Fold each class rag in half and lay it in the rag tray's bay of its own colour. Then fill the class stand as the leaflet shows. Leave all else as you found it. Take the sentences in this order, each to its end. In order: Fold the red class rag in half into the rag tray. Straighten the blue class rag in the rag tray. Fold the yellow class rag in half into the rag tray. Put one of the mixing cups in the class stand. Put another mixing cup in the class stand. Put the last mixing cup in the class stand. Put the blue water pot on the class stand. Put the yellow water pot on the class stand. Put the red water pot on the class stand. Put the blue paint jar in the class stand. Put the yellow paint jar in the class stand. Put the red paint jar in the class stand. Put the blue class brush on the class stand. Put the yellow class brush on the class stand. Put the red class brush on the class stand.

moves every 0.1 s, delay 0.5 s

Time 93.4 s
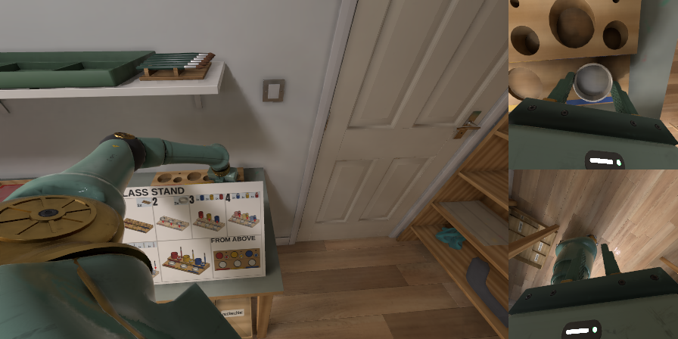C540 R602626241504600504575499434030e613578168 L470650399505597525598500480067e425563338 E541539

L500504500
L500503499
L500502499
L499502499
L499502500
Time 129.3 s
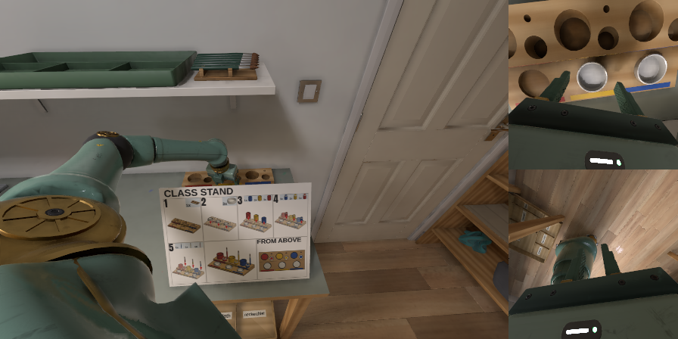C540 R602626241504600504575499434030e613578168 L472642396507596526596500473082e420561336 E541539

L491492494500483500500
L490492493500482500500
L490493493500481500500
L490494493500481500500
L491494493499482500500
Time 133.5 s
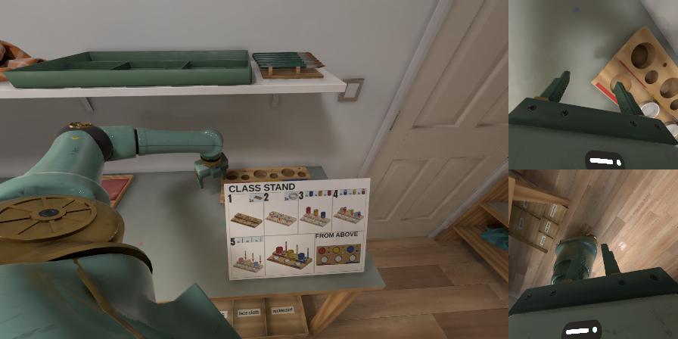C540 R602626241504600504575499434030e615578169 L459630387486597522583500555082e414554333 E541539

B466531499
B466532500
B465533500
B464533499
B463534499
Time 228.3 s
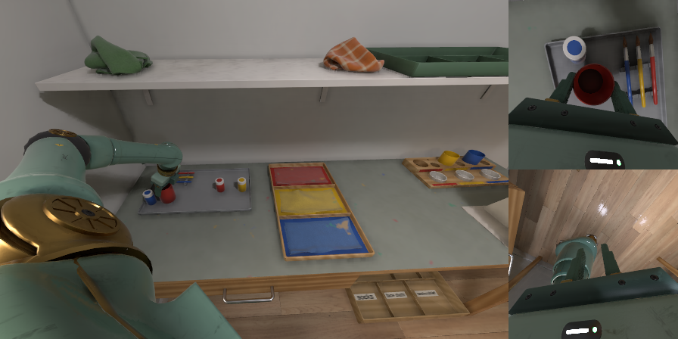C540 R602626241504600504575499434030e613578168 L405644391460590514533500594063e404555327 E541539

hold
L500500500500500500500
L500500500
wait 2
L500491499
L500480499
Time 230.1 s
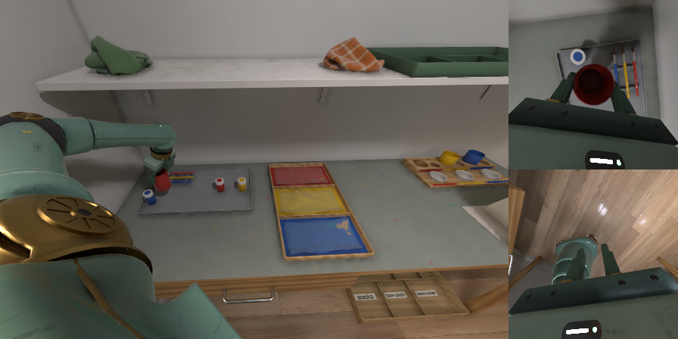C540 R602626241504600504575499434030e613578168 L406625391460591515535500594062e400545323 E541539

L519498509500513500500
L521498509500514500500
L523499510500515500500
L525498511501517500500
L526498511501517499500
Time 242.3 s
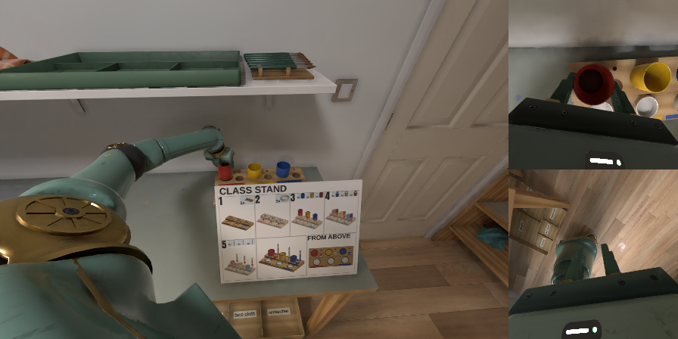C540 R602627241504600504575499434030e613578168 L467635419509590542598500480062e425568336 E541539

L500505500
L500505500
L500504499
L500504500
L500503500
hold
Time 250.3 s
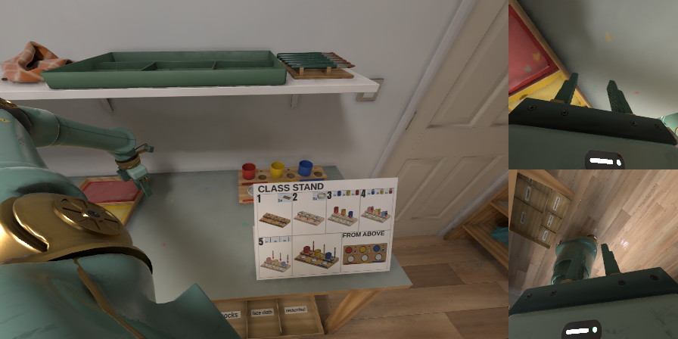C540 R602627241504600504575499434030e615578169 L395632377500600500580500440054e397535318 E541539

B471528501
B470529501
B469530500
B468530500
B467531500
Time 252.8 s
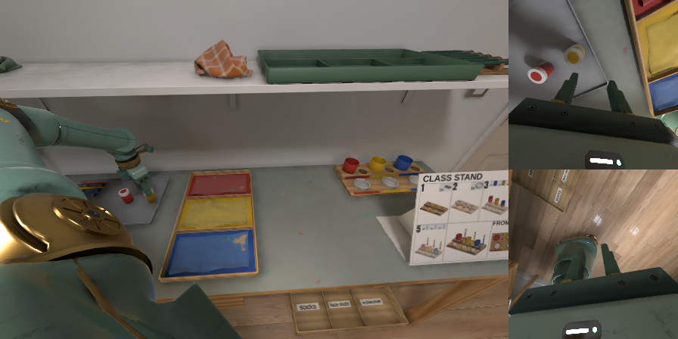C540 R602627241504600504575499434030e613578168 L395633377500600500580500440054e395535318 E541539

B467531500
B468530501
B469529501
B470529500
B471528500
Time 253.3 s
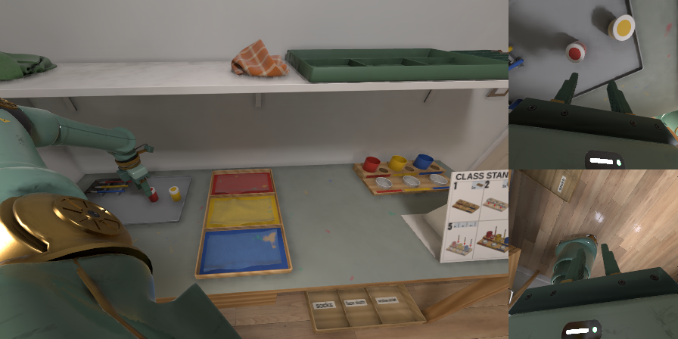C540 R602627241504600504575499434030e613578168 L395633376500600500580500440054e395535318 E541539

B472527500
B473526500
B474525500
B475524500
B476523500
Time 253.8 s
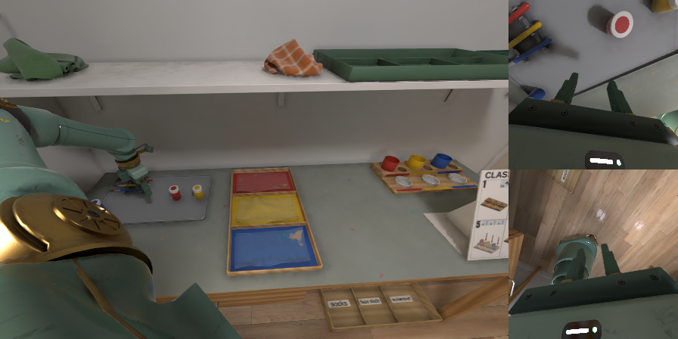C540 R602627241504600504575499434030e616578169 L395633377500600500580500440054e397535318 E541539

B477522500
B479520500
B480519500
B481518500
B483517500
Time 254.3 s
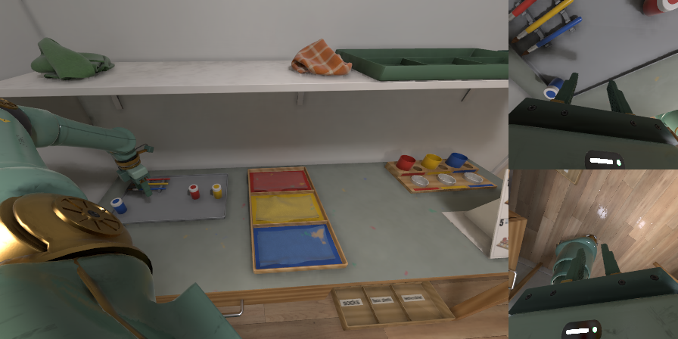C540 R602627241504600504575499434030e615578169 L395633377500600500580500440054e397535318 E541539

B484515500
B485514500
B487512500
B489511500
B490510500
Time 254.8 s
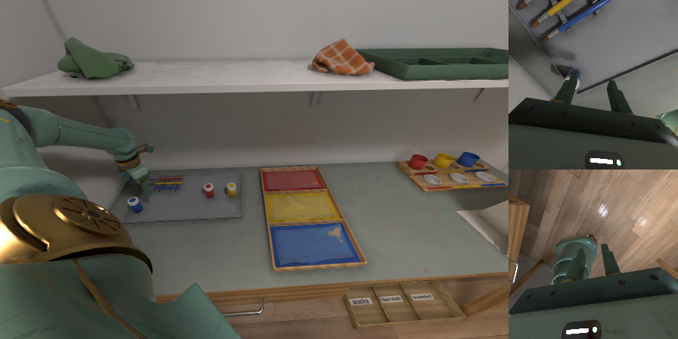C540 R602627241504600504575499434030e615578169 L395633377500600500580500440054e397535318 E541539

B491508500
B493506500
B495505500
B497504500
hold
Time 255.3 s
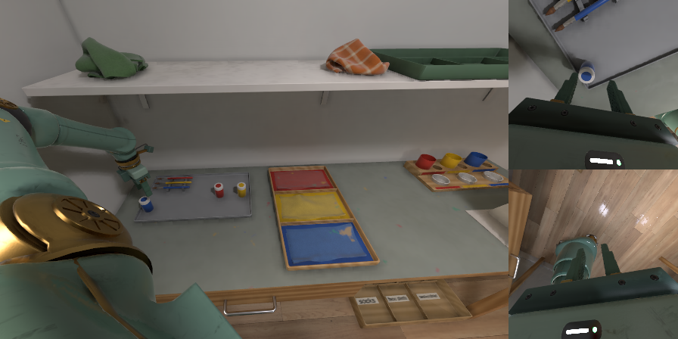C539 R602627241504600504575499434030e614578169 L395633377500600500580500440054e396535318 E541539

hold
hold
hold
hold
L500514499
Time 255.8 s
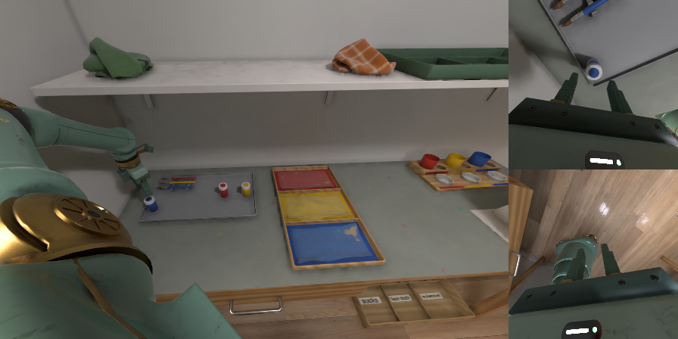C540 R602627241504600504575499434030e614578168 L395633377500600500580500440054e395535318 E541539

L500527497
L500527498
L500520500
L500515500
L500512499
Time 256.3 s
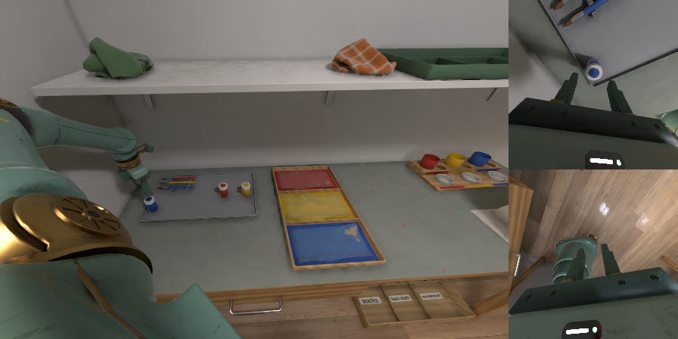C540 R602627241504600504575499434030e613578168 L395633377500600500580500440054e395535318 E541539

L500508499
L500505500
hold
hold
L500499500500500500494
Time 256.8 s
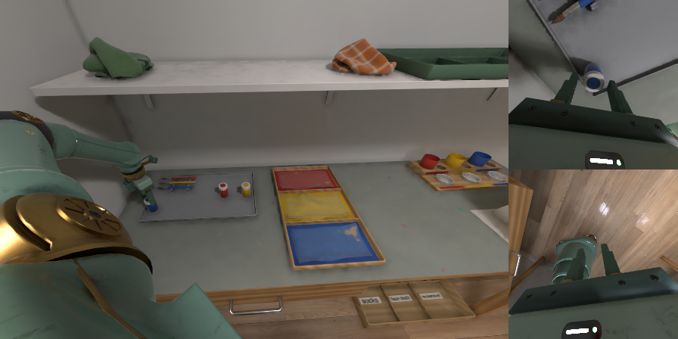C540 R602627241504600504575499434030e613578168 L396645376500600500580500440054e397543321 E541539

hold
L500500500500500500494
hold
L500500500500500500494
hold
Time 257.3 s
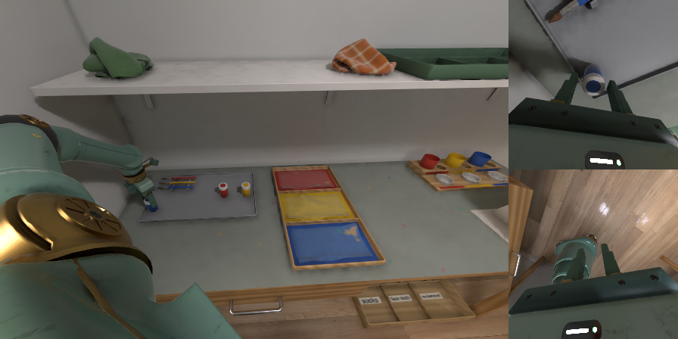C540 R602627241504600504575499434030e613578168 L396647376500600500580500440052e398545321 E541539

L500499500500500500494
hold
hold
hold
hold
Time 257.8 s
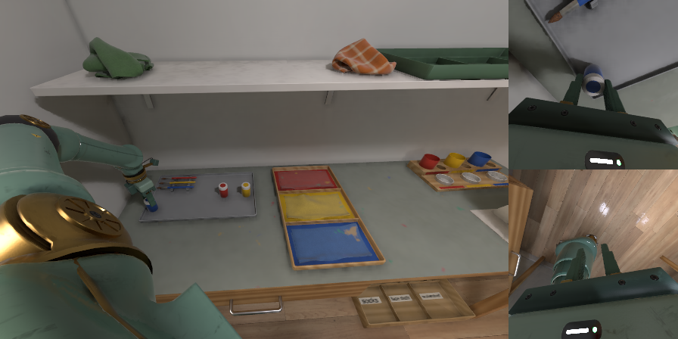C540 R602627241504600504575499434030e613578168 L396647376500600500580500440037e398545321 E541539

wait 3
L500494499
L500487499
L500480499
L500476499
L500477499
L501481500
L504487501500502500500
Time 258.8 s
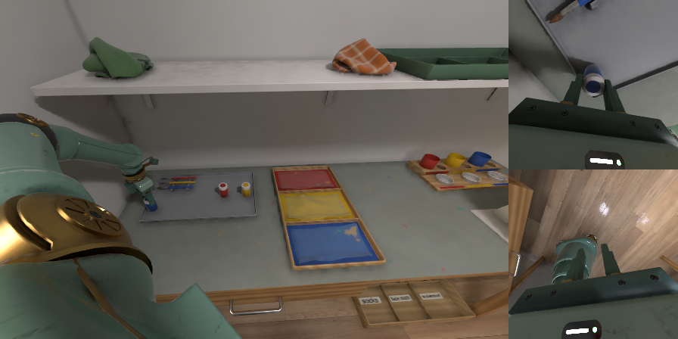C540 R602627241504600504575499434030e613578168 L396646376500600500580500440037e398544321 E541539

L509491502500504500500
L517493504500506500500
L526494505500508500500
L534494506500511500500
L539494508500513500500
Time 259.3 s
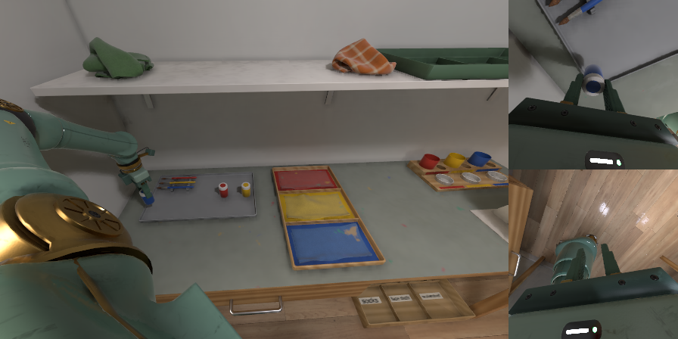C540 R602627241504600504575499434030e613578168 L396635376500600500580500440037e396537318 E541539

L543495509500515500500
L546496509500516500500
L548495510500516499500
L549495511500517499500
L549497510500517500500
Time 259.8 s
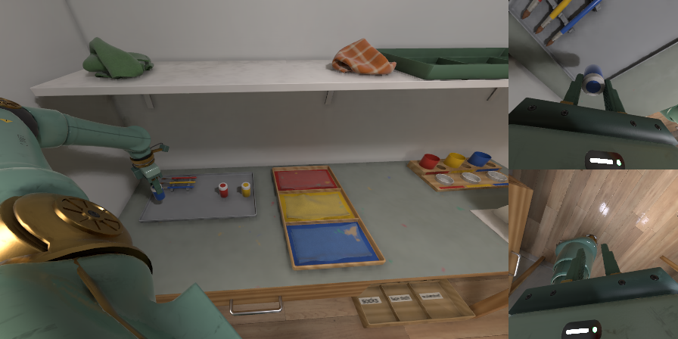C540 R602627241504600504575499434030e613578168 L411631379500600500568500426037e397538320 E541539

L547497510500516500500
L544497509500515500500
L540497508501514500500
L535498507501512500500
L529498506500510500500
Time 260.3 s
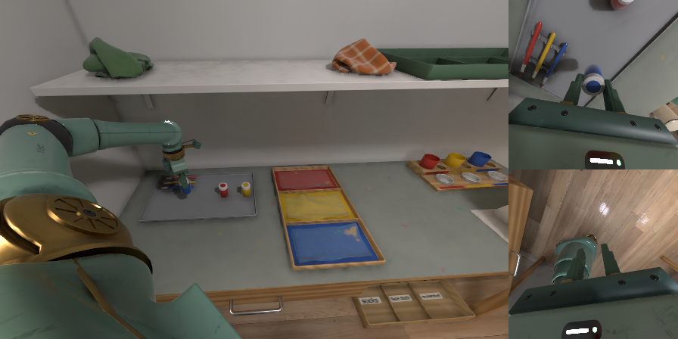C540 R602627241504600504575499434030e613578168 L437629385500600500541500409037e403550326 E541539

L521498504500507500500
L513499502500504500500
L505500501
hold
L500499500501500499500
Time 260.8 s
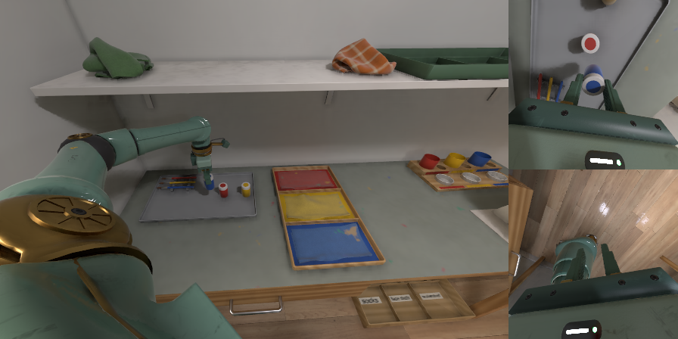C540 R602627241504600504575499434030e613578168 L456628389500600500520500402037e412560332 E541539

hold
L500499499500500500500
hold
hold
hold
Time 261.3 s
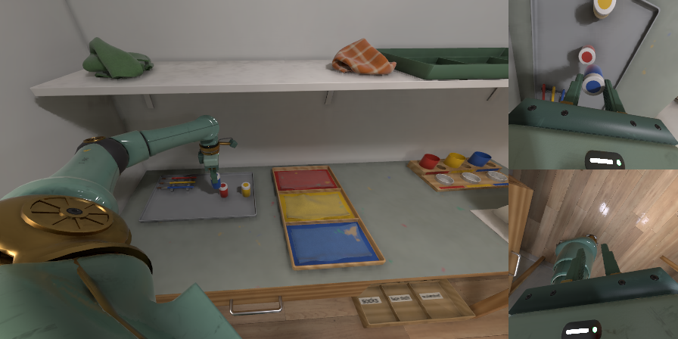C540 R602627241504600504575499434030e613578168 L461628390500600500514500401037e417563334 E541539

hold
B501499500
B503498500
B504497500
B504496500
B505495500
B506494500
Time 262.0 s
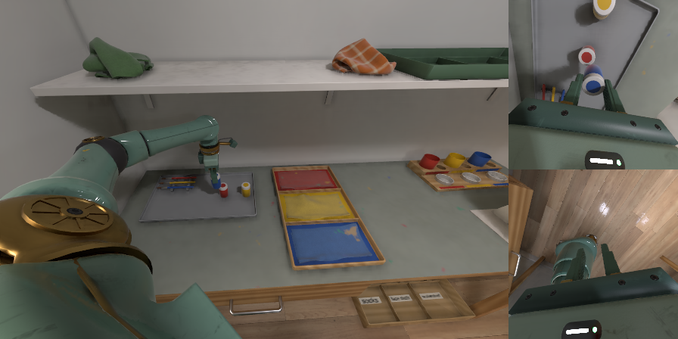C540 R602627241504600504575499434030e613578168 L461628390500600500514500401037e417563334 E541539

B507493500
B508492500
B509492500
B510491500
B511490500
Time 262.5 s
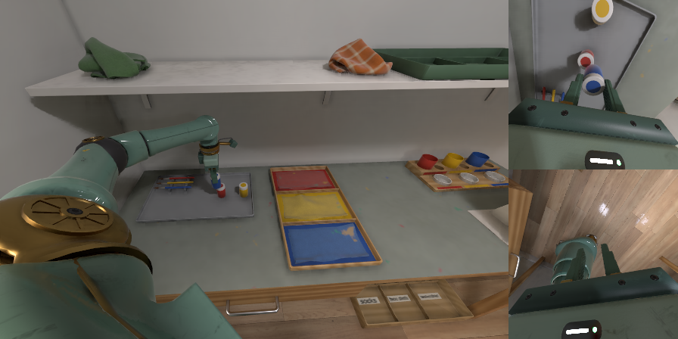C539 R602627241504600504575499434030e613578168 L462628390500600500514500401037e417563334 E541539

B512489500
B513488500
B514487500
B515487500
B516486500
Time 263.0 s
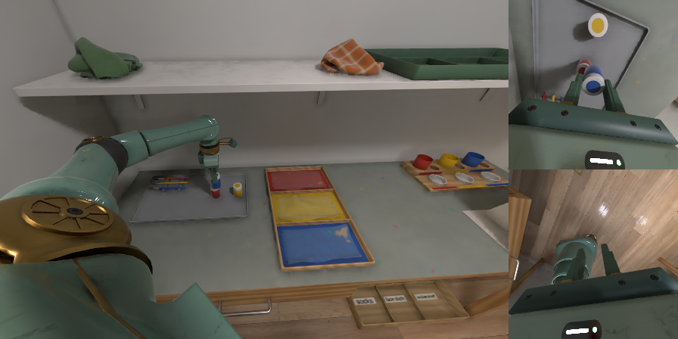C540 R602627241504600504575499434030e613578168 L462628390500600500514500401037e416563333 E541539

B516485500
B517484501
B518484501
B519483500
B520482500
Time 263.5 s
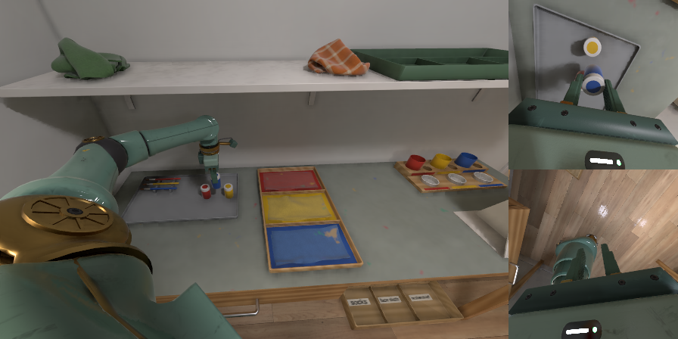C540 R602627241504600504575499434030e612578168 L461628390500600500514500401037e416563333 E541539

B521481500
B521480500
B522480500
B523479500
B523478500
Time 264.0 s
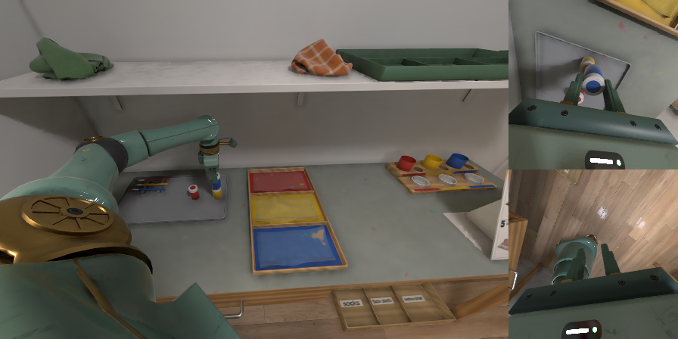C540 R602627241504600504575499434030e612578168 L462628390500600500514500401037e415563333 E541539

B524478500
B525478500
B526477500
B526476500
B527475500
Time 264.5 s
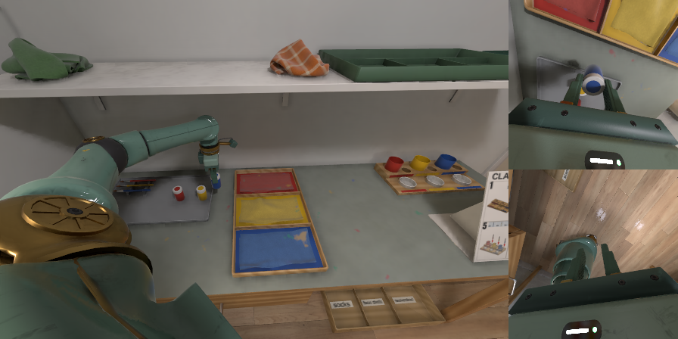C540 R602627241504600504575499434030e612578168 L462628390500600500514500401037e415563333 E541539

B527475501
B528475501
B529474500
B529473500
B529473500
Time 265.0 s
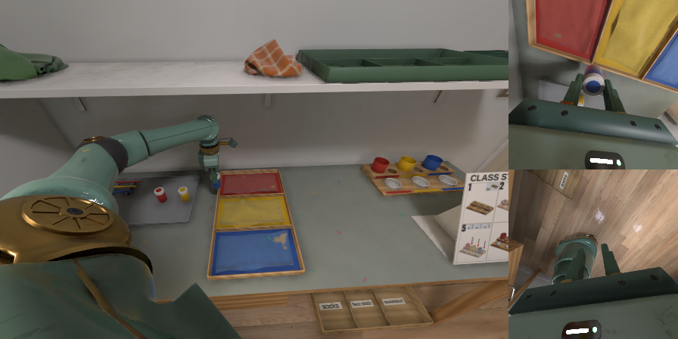C540 R602627241504600504575499434030e611578168 L461628390500600500514500401037e415563333 E541539

B530473500
B530472500
B531472500
B531472500
B532471500
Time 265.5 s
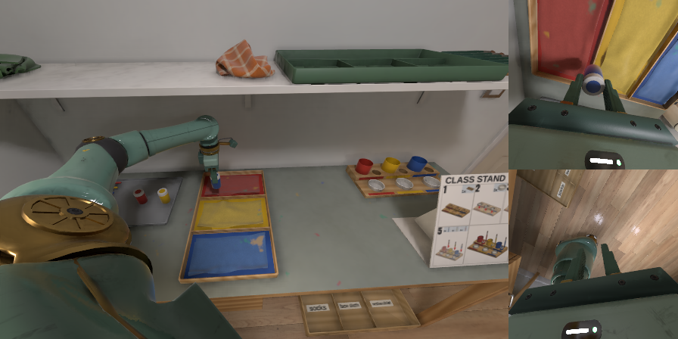C540 R602627241504600504575499434030e611578168 L461628390500600500514500401037e414563333 E541539

B532470501
B532470501
B532471500
B533471500
B533470500
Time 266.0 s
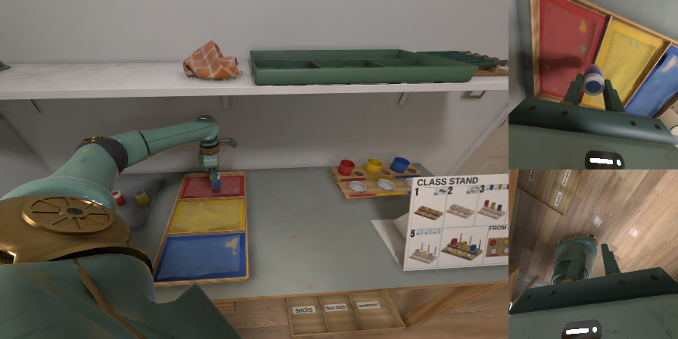C540 R602627241504600504575499434030e611578168 L461628390500600500514500401037e414563333 E541539

B533469500
B533469500
B534469500
B534470500
B534470500
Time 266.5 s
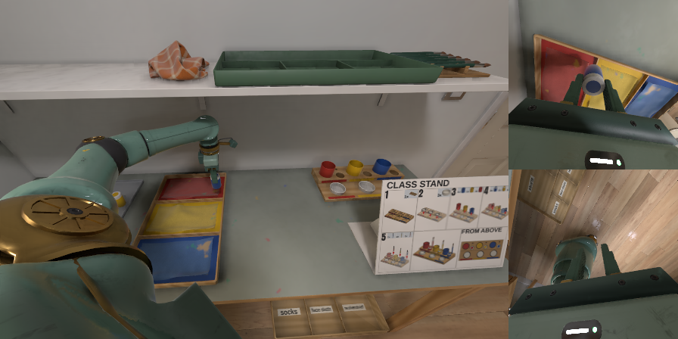C540 R602626241504600504575499434030e611578168 L462628390500600500514500401037e415563333 E541539

B533469501
B533469501
B534469500
B534469500
B534469500
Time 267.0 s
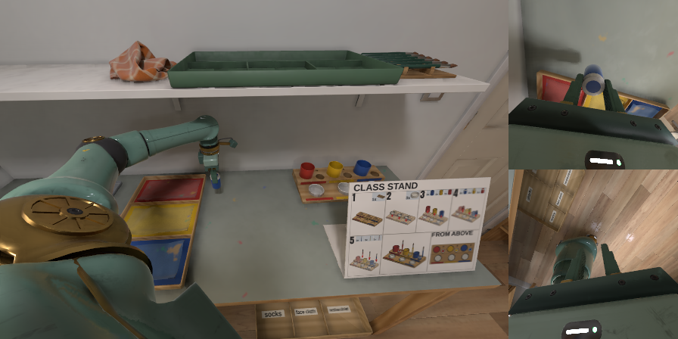C540 R602627241504600504575499434030e611578168 L461628390500600500514500401037e414563333 E541539

B534469500
B533470500
B533470500
B533470500
B533470501
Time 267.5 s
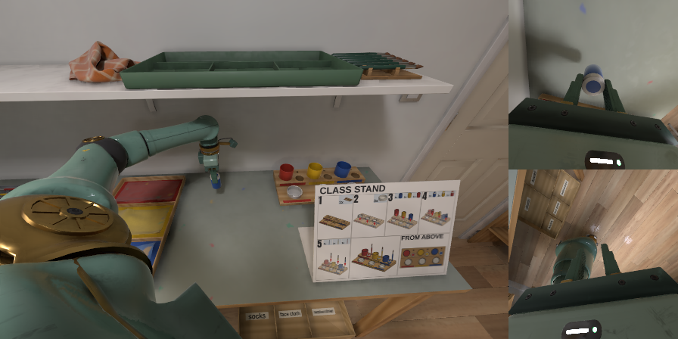C540 R602627241504600504575499434030e613578168 L461628390500600500514500401037e417563333 E541539

B533470501
B532470500
B532471500
B532471500
B531471500
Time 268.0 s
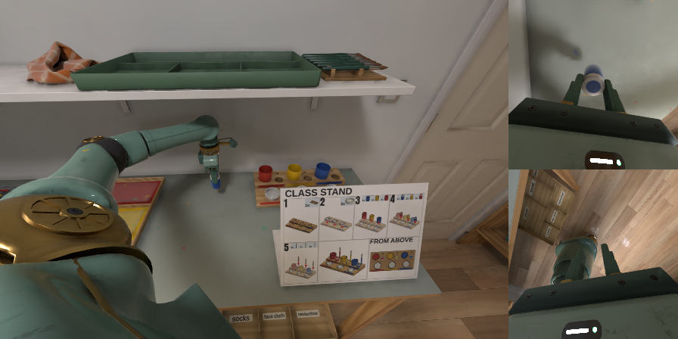C540 R602627241504600504575499434030e611578168 L461628390500600500514500401037e414563333 E541539

B531471500
B531472500
B530473500
B530473500
B530473500
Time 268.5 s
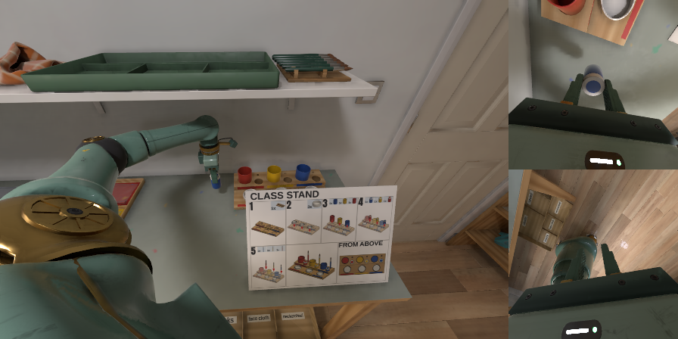C540 R602627241504600504575499434030e613578168 L461628390500600500514500401037e417563333 E541539

B529473501
B528474501
B527475500
B527475500
B527476500
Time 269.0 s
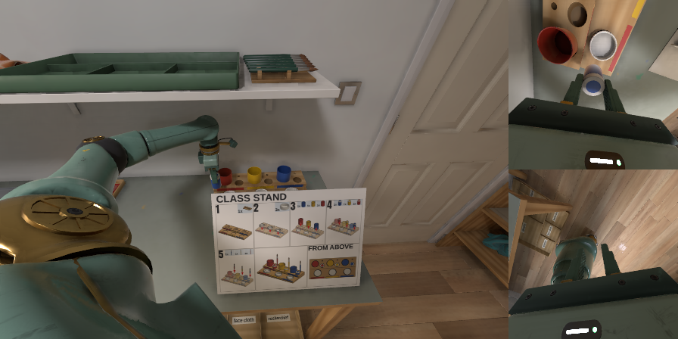C540 R602627241504600504575499434030e611578168 L462628390500600500514500401037e415563333 E541539

B526476500
B525477500
B525478500
B524478500
B523478500
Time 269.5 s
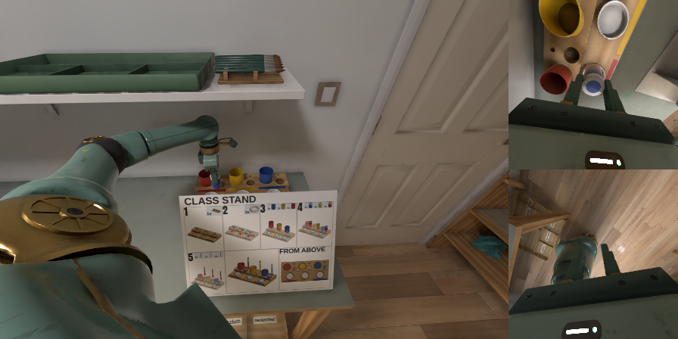C540 R602627241504600504575499434030e611578168 L462628390500600500514500401037e415563333 E541539

B523479500
B522480500
B521481500
B520482501
B520482501
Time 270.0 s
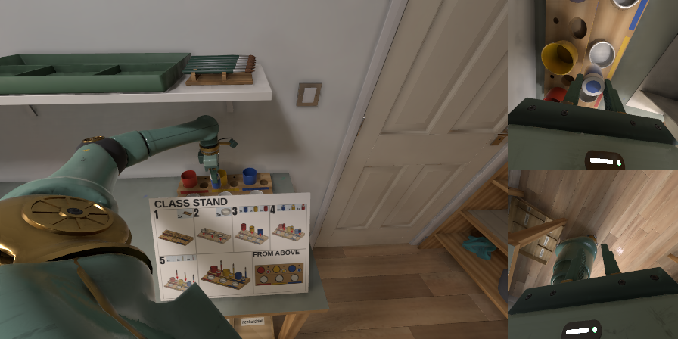C540 R602627241504600504575499434030e612578168 L461628390500600500514500401037e415563333 E541539

B519483500
B518484500
B517484500
B516485500
B515486500
